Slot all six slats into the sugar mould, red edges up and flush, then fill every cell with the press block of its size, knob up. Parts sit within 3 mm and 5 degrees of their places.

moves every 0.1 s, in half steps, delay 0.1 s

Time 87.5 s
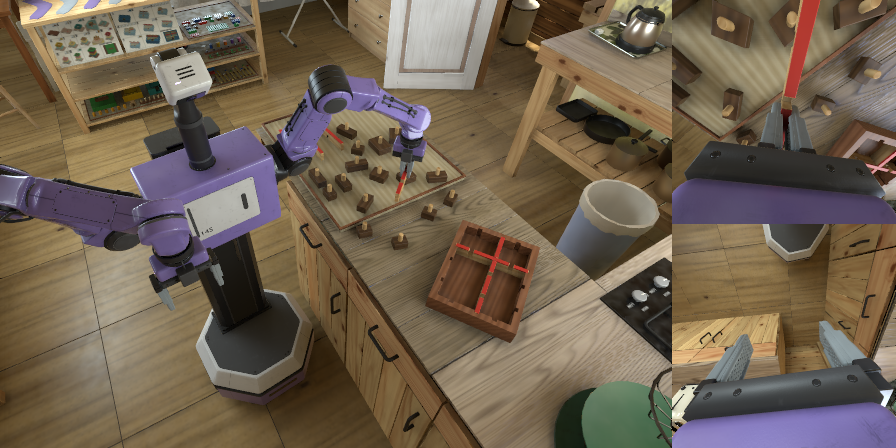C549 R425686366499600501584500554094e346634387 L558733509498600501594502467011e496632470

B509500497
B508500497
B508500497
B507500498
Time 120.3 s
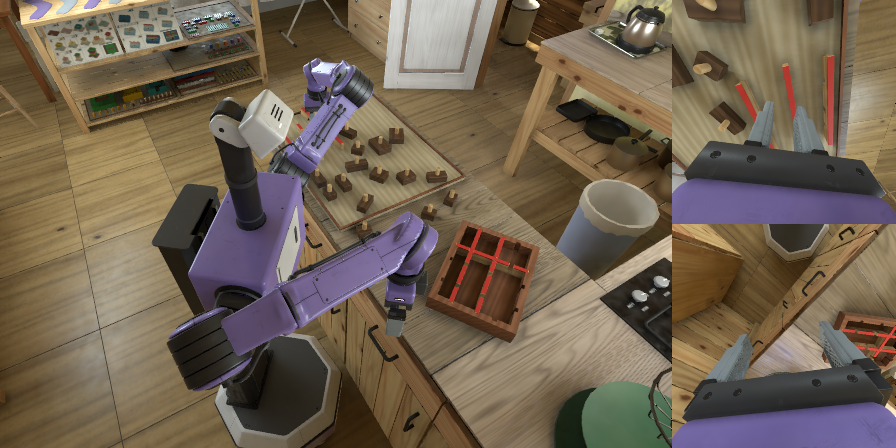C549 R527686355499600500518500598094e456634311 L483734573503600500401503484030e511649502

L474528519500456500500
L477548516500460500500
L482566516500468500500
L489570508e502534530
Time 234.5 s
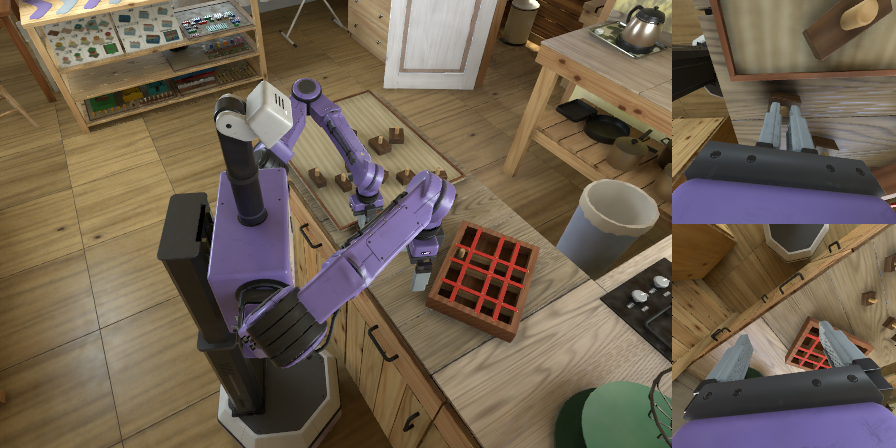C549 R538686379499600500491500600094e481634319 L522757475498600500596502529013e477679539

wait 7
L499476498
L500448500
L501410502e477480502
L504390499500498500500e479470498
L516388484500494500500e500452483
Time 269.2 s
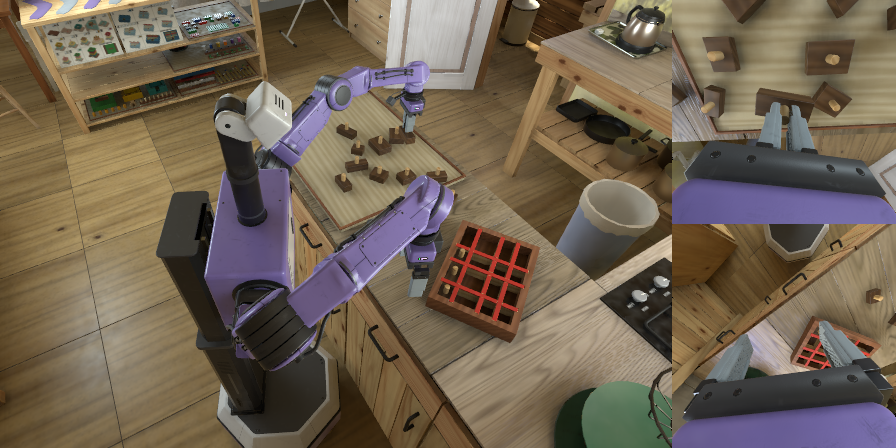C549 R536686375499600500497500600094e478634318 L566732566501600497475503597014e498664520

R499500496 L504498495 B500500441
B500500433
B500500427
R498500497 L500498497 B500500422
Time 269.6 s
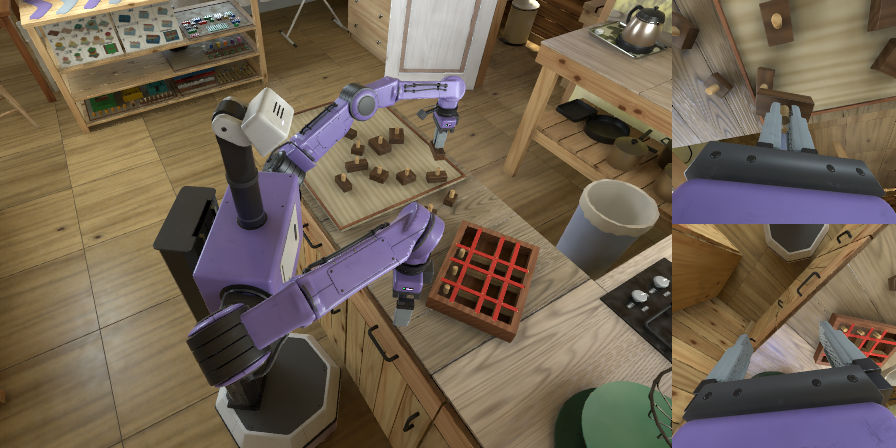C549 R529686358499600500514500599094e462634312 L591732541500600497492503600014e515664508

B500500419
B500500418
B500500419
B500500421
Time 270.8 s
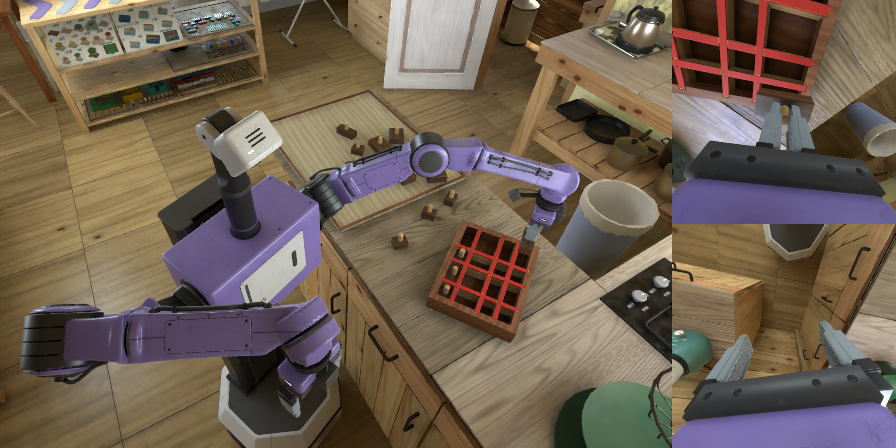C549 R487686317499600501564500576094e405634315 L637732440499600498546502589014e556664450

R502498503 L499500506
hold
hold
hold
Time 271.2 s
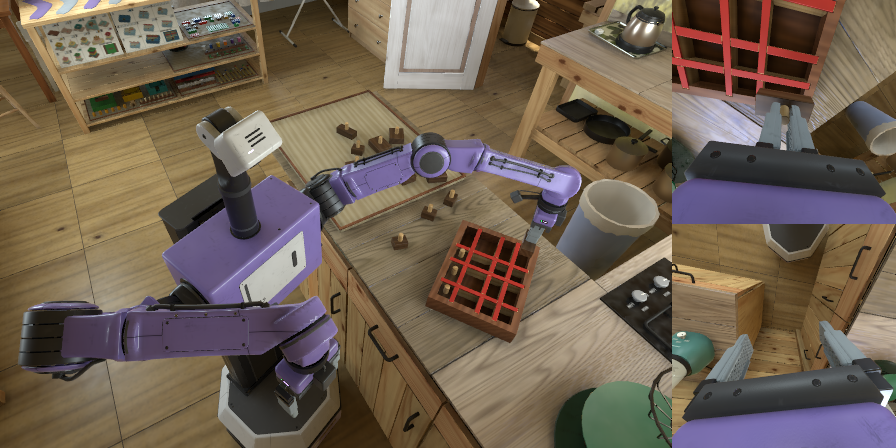C549 R486686318499600501565500576094e403634316 L637732439499600498547502588014e557664449

hold
L500516497
L502532496
L505546497
L507546495500502500500
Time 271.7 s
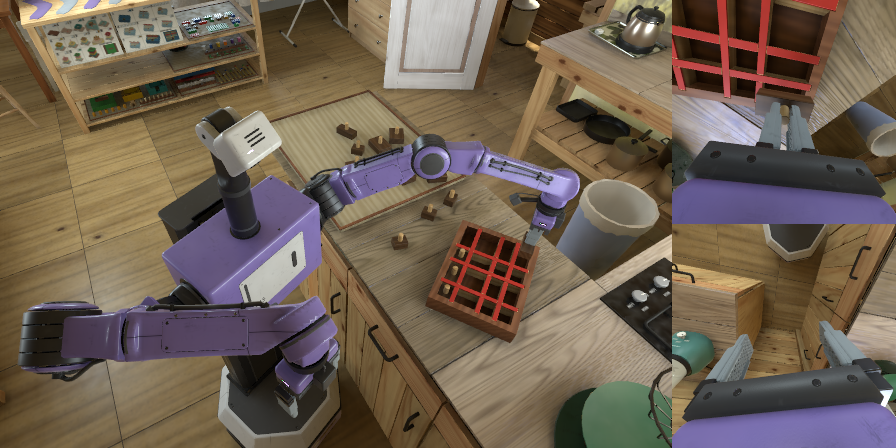C549 R486686317499600501565500576094e404634316 L637735439499600498547502588014e557665449

L505532497
L503516498
L500502500500500500500
hold
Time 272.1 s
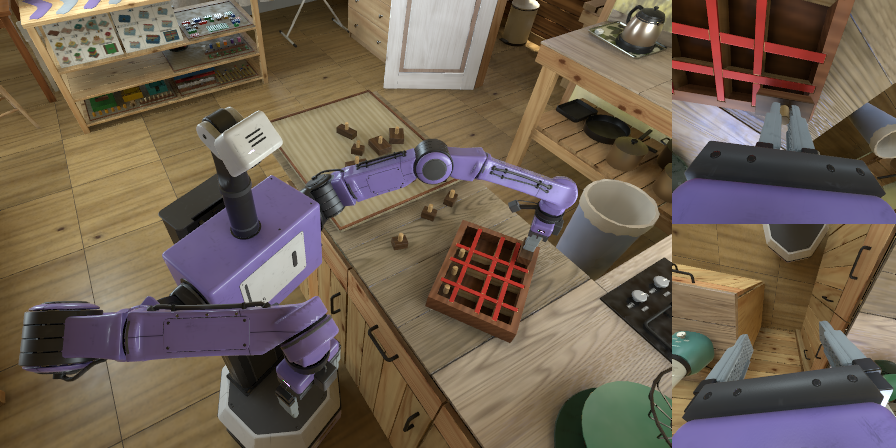C549 R486686317499600501565500576094e404634316 L638741438499600498547502588014e558668448

hold
hold
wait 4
L500502500
L499504498
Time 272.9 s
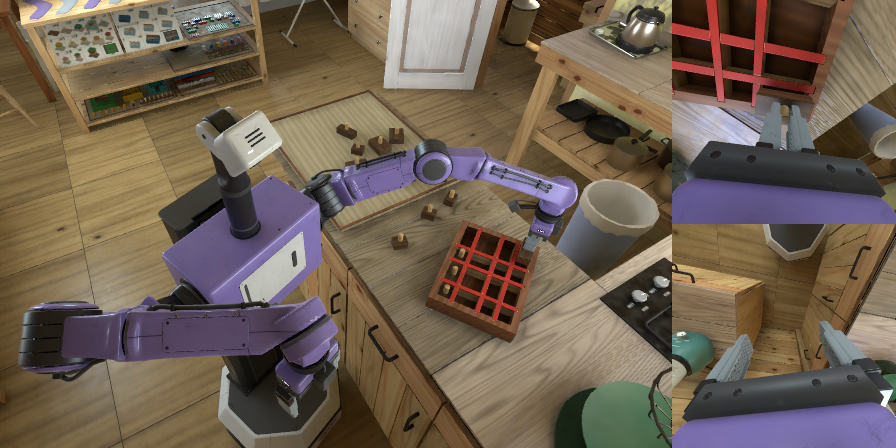C549 R486686317499600501565500576094e404634316 L638740438499600498547502588014e559668448

L500508497
L499510498
L499512498
L499512498
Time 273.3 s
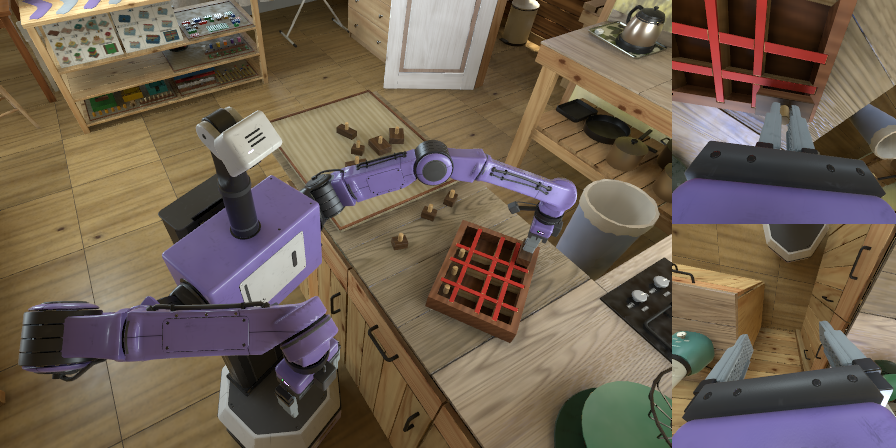C549 R486686317499600501565500576094e404634316 L638742438499600498547502588014e559669448

L500512500
L500510500
L500508500
L500506500
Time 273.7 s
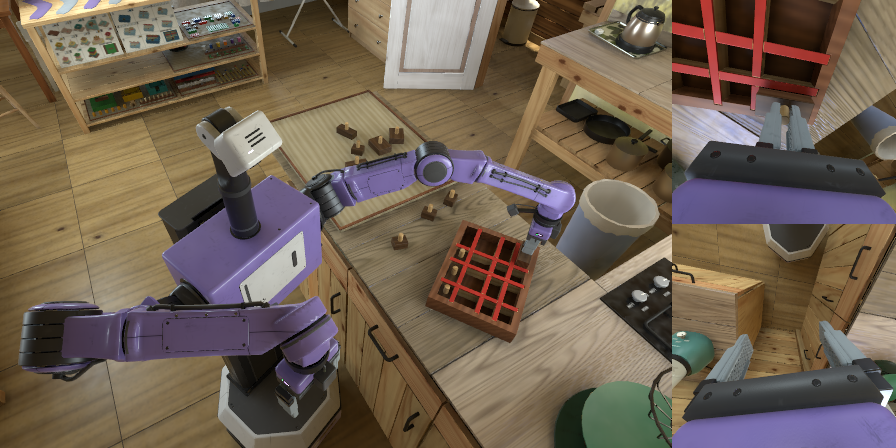C549 R486686317499600501565500576094e404634316 L638744438499600498547502588014e559669448

hold
hold
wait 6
L500504500
L500508500
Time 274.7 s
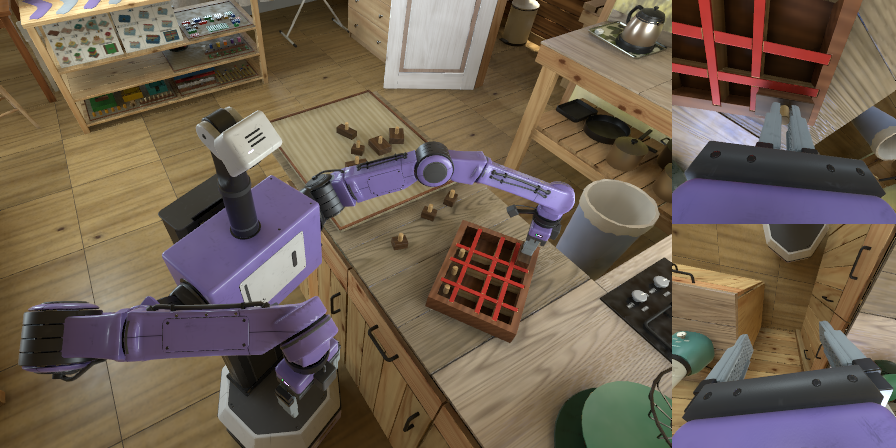C549 R486686317499600501565500576094e404634316 L638745438499600498547502588014e559670447

L500514500
L500516500
L499518498
L499520498
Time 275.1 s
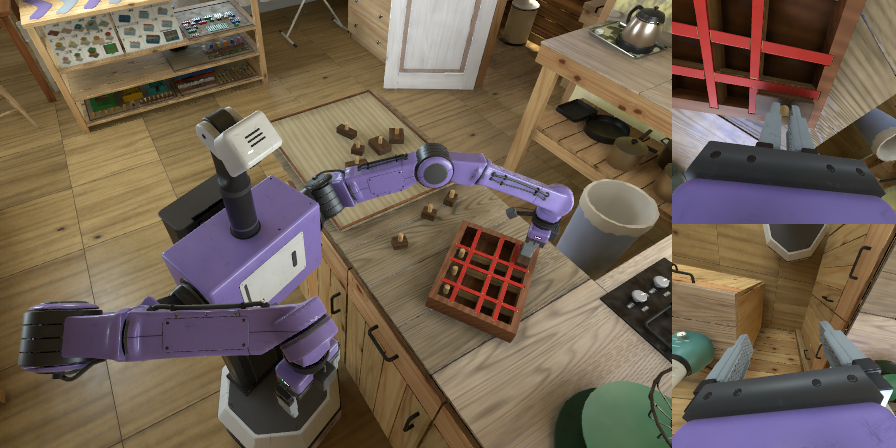C549 R486686317499600501565500576094e404634316 L638747438499600498547502588014e560671447

L502520499
L502520499
L503516500
L502512499
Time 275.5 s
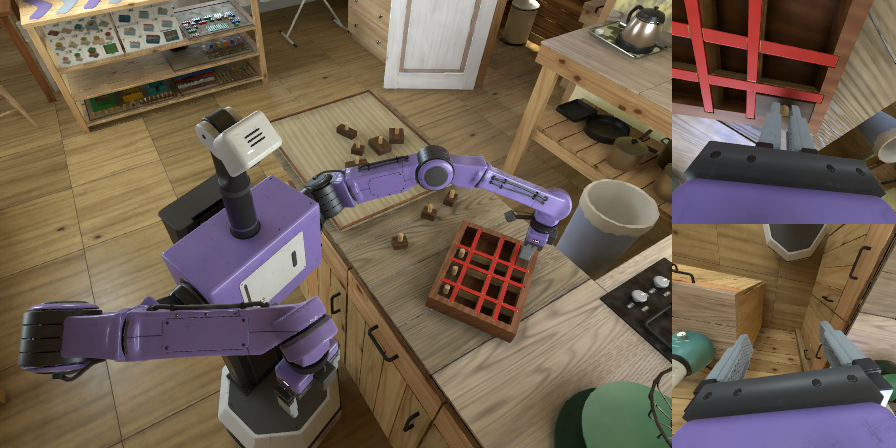C549 R486686317499600501565500576094e404634316 L638751438498600498547502588014e560672447

hold
hold
hold
L500502500500500500520
hold
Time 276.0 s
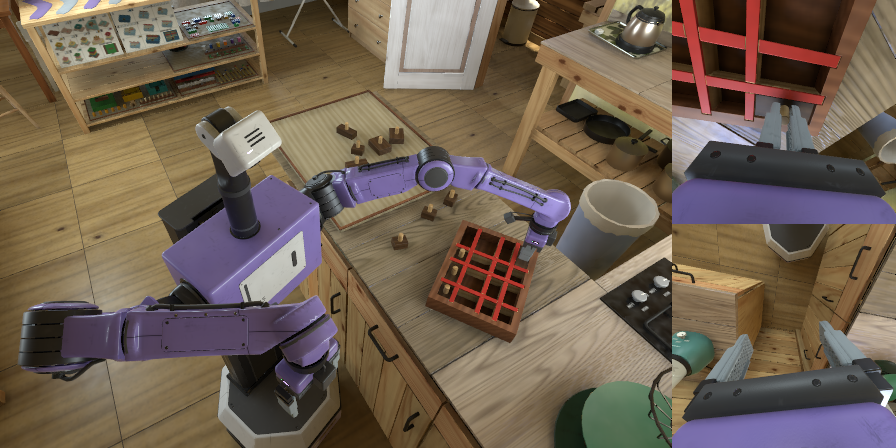C549 R486686318499600501565500576094e404634316 L638752438499600498547502588014e560673447

hold
L500500500
hold
hold
hold
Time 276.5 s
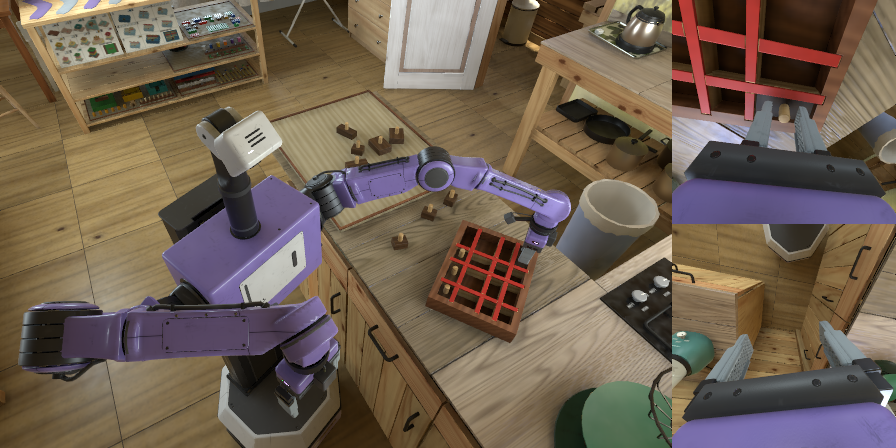C549 R486686317499600501565500576094e404634316 L638752438499600498547503588034e560673447

L500476500
L495450503
L479430522500498500500
L458430545
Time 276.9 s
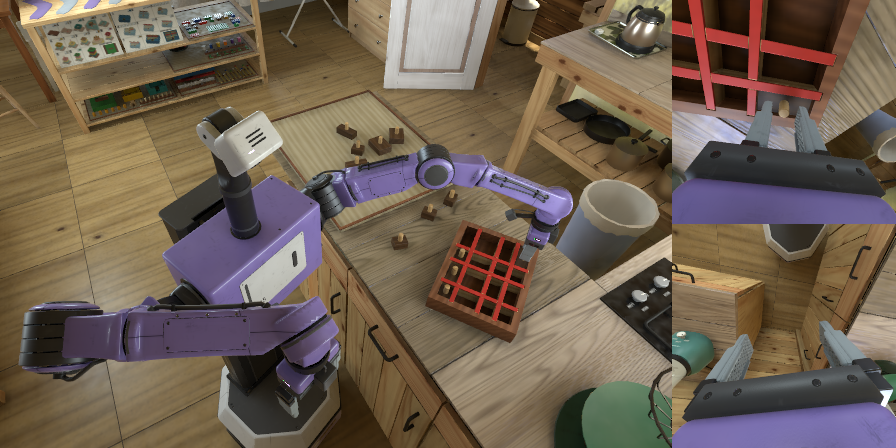C549 R487686317499600501565500576094e404634316 L638747438499600498547503588034e560671447

L435450571500498500500
L418474588500496500500
L409494599
L408502602500496503500
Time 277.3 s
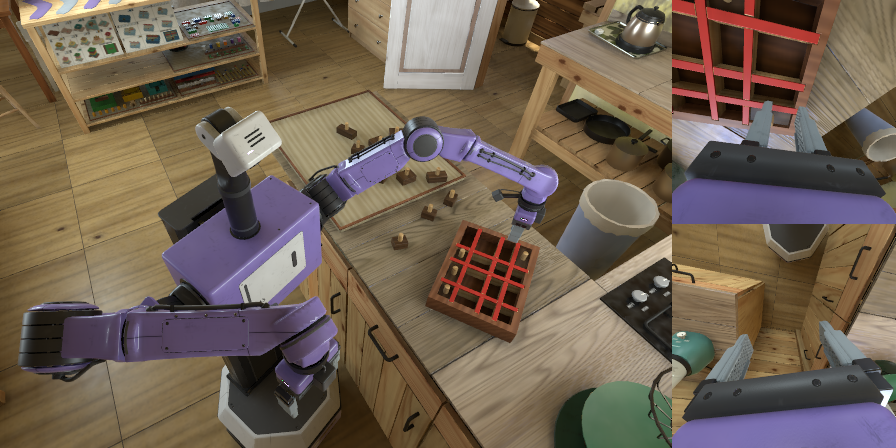C549 R486686317499600501565500576094e404634316 L629739448499600498546502589034e552657456

L408504602e434446559
L407504601500496503500e437446532
L407502601e440446506
L407500601501496502500e446450487
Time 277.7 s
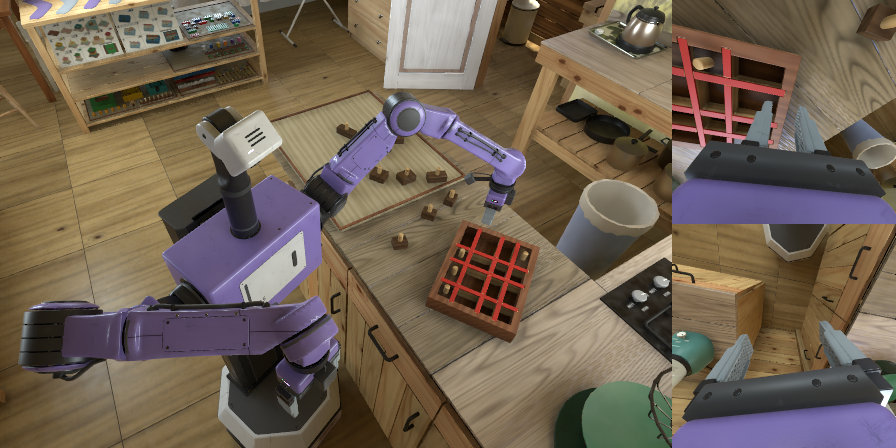C549 R486686318499600501565500576094e404634316 L612740467499600497544503590034e541647467

L408498602501496502500e453456479
L409498604501496502500e461462476
L411496605501496502500e468470476
L411498603501496502500e475476476
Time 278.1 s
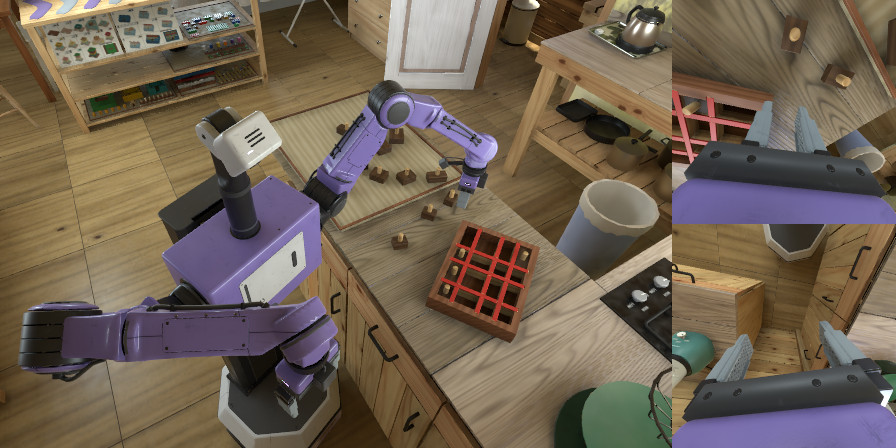C549 R486686317499600501565500576094e404634316 L596740485499600497542503591034e532639465

L410496601500496500500e483484476
L412498600500496500500e492488479
L410498601e500496483
L410500601501496502500e509502489
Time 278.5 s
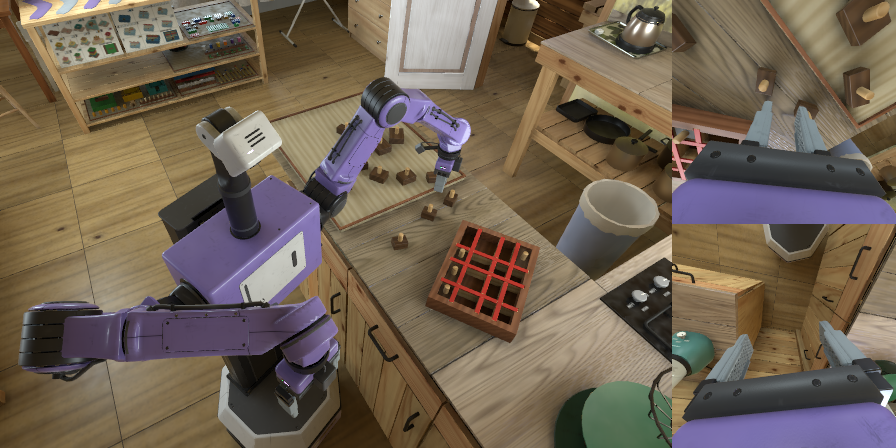C549 R486686317499600501565500576094e404634316 L581739503499600497540503592034e528635462

L410500601e515508494
L413500602501496502500e523514501
L411500603503496500500e527520510
L409500604503496500500e533528518
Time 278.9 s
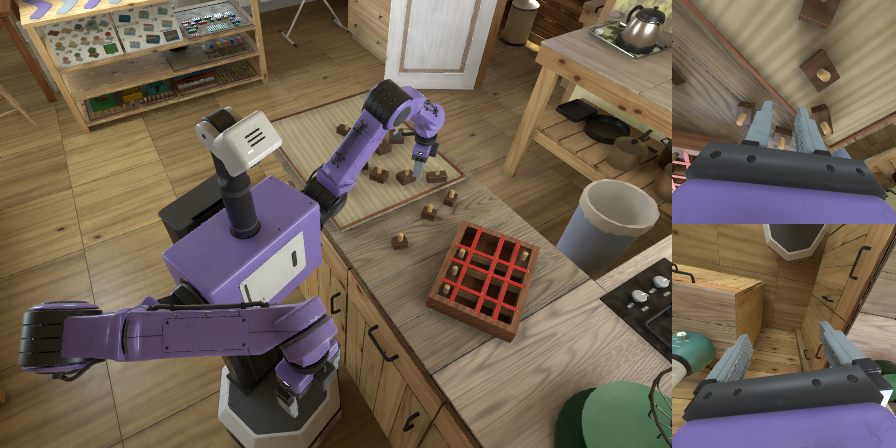C549 R486686317499600501565500576094e404634316 L566739520499600497538503592034e530636461

L408500605501496502500e534534527
L408498605500496500500e538542537
L409500604e539550544
L408504602502496499500e537556552
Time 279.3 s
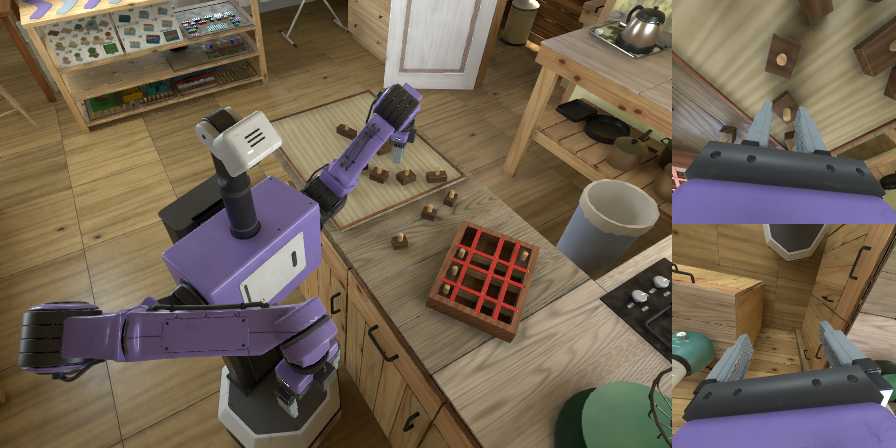C549 R486686317499600501565500576094e404634316 L552739536499600497536503593034e535642465

L410502601e527558562
L410500601503496500500e520562569
L410498601501496502500e515570576
L409500599501496502500e510582579
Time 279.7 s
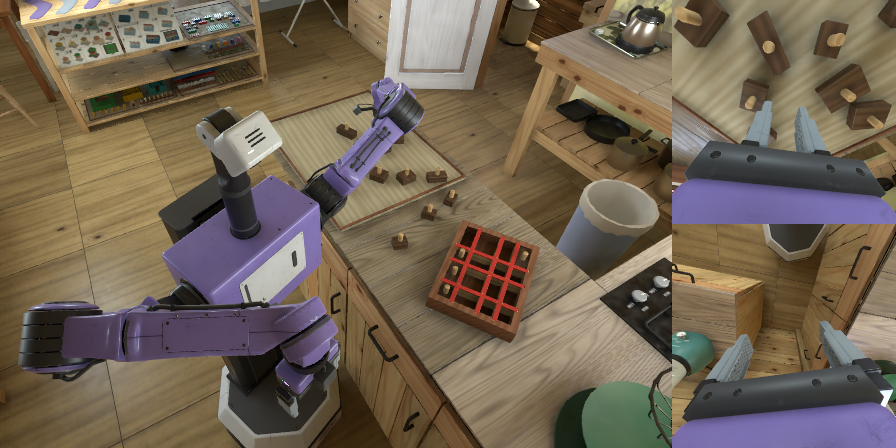C549 R486686317499600501565500576094e404634316 L535739556500600497534503594034e540651476

L410510598e503594584
L419522592502496499500e495602582
L445538564e497588561
L473548534e503568535
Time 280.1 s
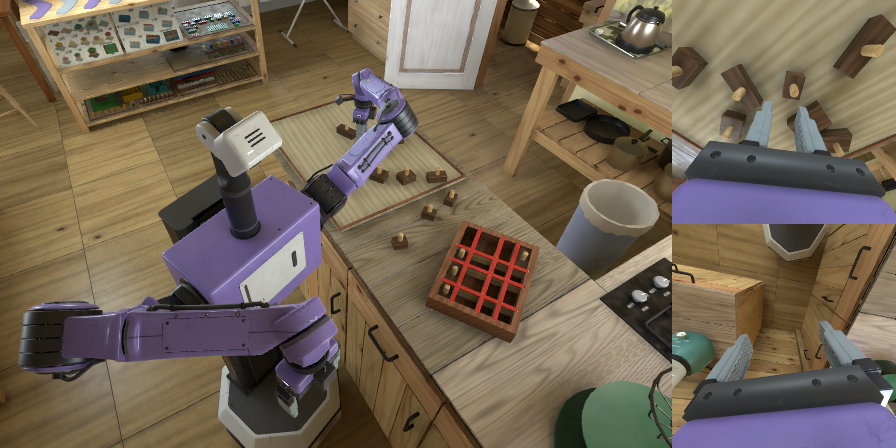C549 R486686318499600501565500576094e404634316 L520741573499600497532503595034e541667490

L493536510
L500520500501500502500
hold
hold
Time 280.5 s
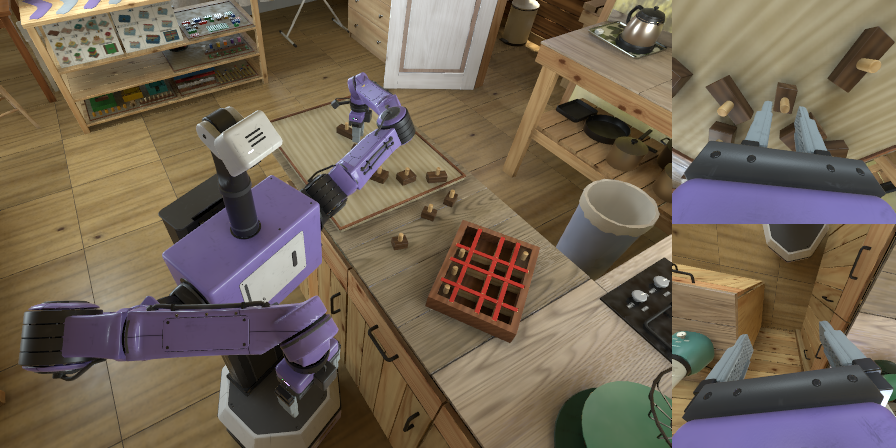C549 R486686317499600501565500576094e404634316 L518747575499600497532503595034e542675495

hold
hold
hold
hold
hold
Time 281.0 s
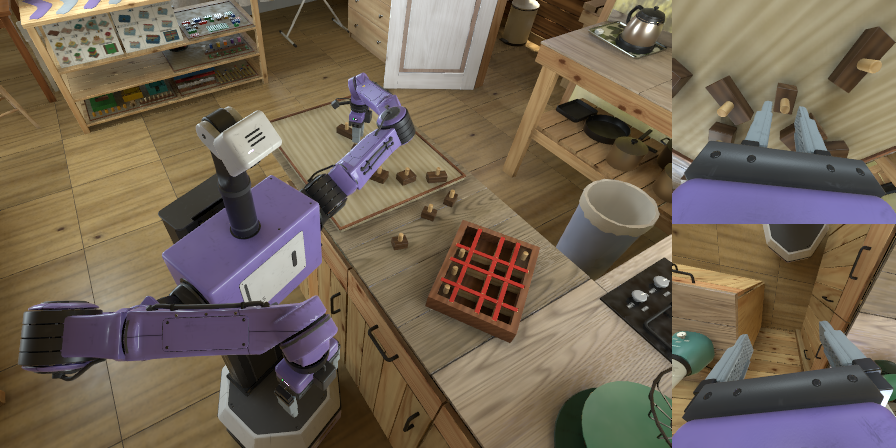C549 R486686318499600501565500576094e404634316 L518747575499600497532503595034e542675495

hold
L500504500
L500512500
L498520501
L500524503
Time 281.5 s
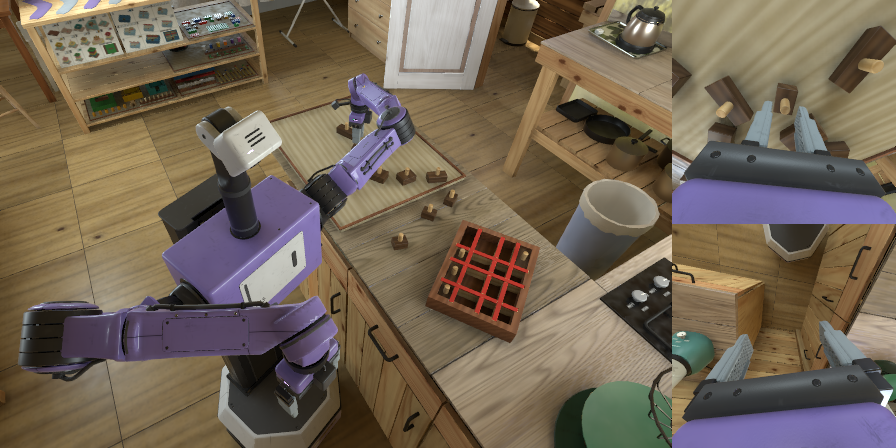C549 R486686317499600501565500576094e404634316 L518748575499600497532503595034e542675495

L500526503
L501528502
L500526500
L500518500
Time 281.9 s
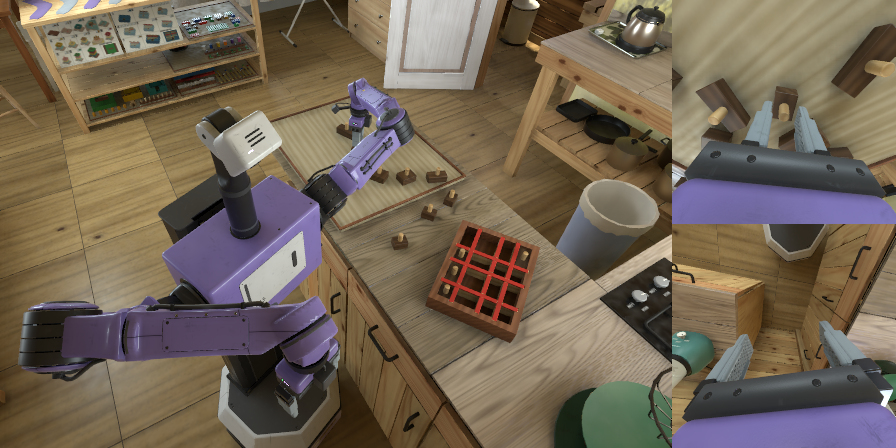C549 R486686318499600501565500576094e404634316 L518753575499600497532503595034e541677496

L500510500
hold
hold
hold
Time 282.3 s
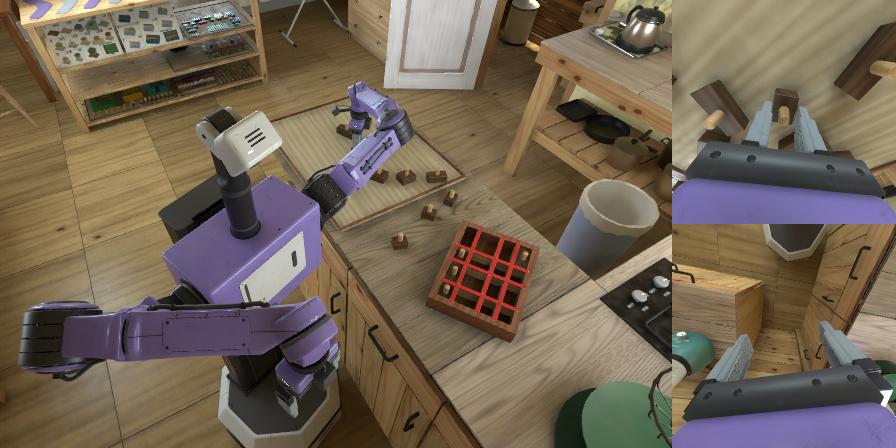C549 R486686318499600501565500576094e404634316 L518755575499600497532503595034e541678496

L500500500500500500494
hold
L500500500500500500494
hold
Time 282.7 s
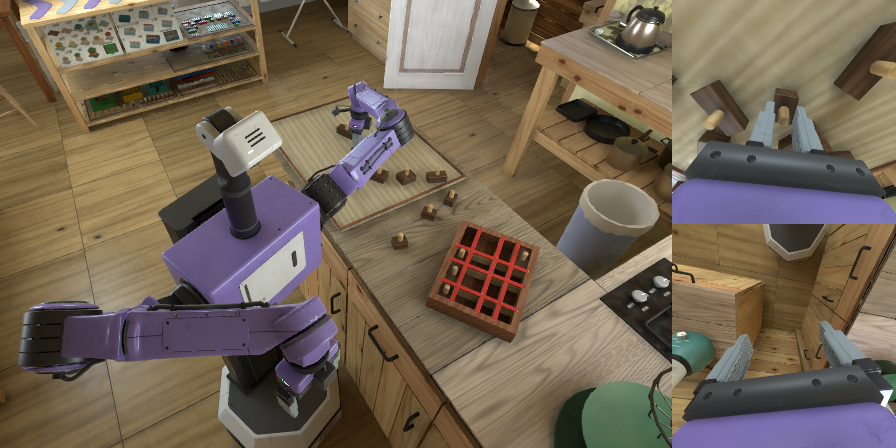C549 R486686317499600501565500576094e404634316 L518755576499600497532503595021e541678496

L500498500500500500494
hold
L500498500500500500495
hold
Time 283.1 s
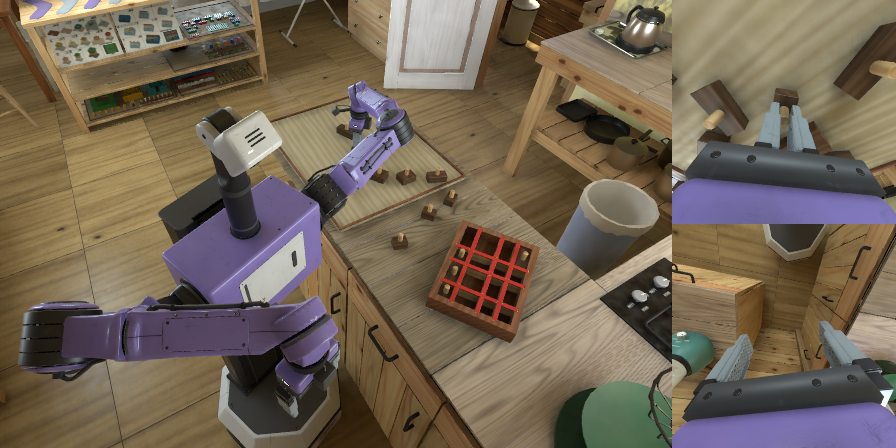C549 R486686317499600501565500576094e404634316 L518755576499600497532503595014e541678496

L500500500500500500495
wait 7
L499476498
L499448498
L499410498e505478487
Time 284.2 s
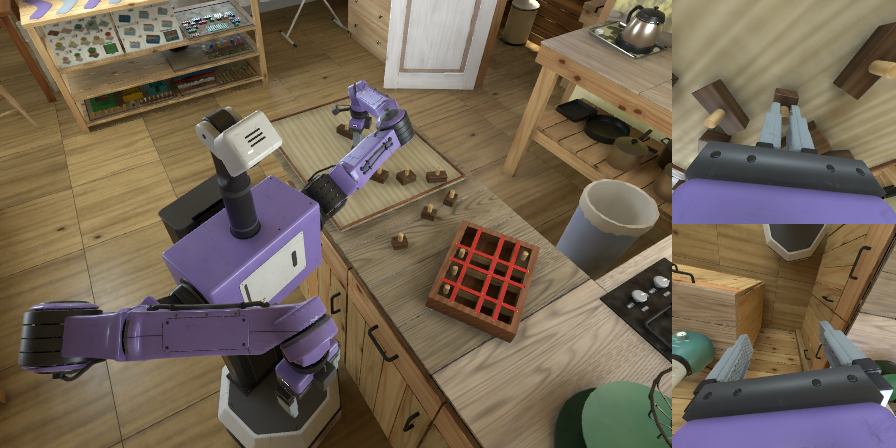C549 R486686318499600501565500576094e404634316 L518754575499600497532503595013e541678496

L503392493e509478481
L520396473500494500500e517466466
L539420448500486500500e528456443
L559452421500478500500e538448419
